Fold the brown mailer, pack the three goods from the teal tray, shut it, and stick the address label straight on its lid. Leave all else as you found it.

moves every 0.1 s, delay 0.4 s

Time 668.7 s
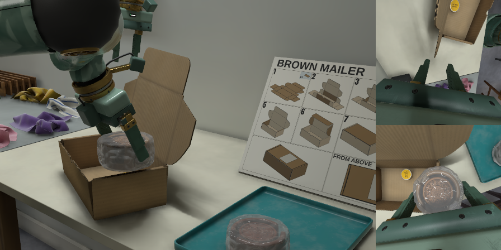C517 R471573454532591526566499425100e473506374 L463545536487598487413483453039e396499535

R477501542501492500500
R479500541501492500500
R482499537501493500500
R486499529501495500500
R490498521501496500500
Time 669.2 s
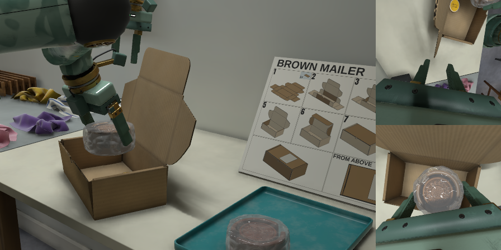C517 R460574475527591530576498435100e472507393 L463545536487598487413483453039e396499535

R495497511
R498498503
hold
hold
hold
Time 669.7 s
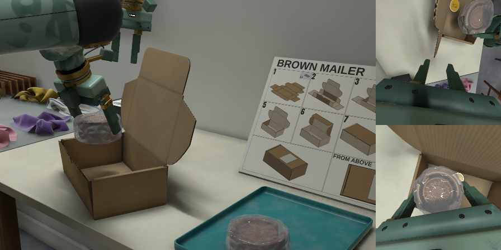C517 R451574493523591533583499444100e468509410 L463545536487598487413483453039e396499535

R500503500
R500508501
R499513501500499500500
R499517501
R499518501500499499500
R498517500
